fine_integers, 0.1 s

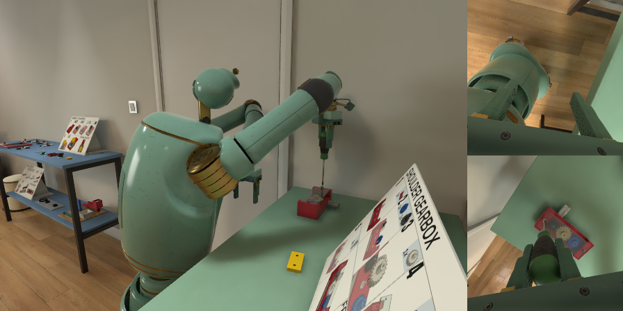R 593 -34 225, 1 0 -100, 2 -100 0, 29. L 309 36 29, -1 1 -100, 63 -78 -1, 75. Base. Camera 12 -831 399, 27 94 -22, 96 -28 -2
59323,-3376,22478,31389,332,205,2912,30869,3587,2934,-29513,-10378,48,7514,0,0,0

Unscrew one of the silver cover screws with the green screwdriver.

59197,-3384,22912,30772,-6061,183,2011,30824,3589,2954,-29517,-10377,38,7514,2,1,-1
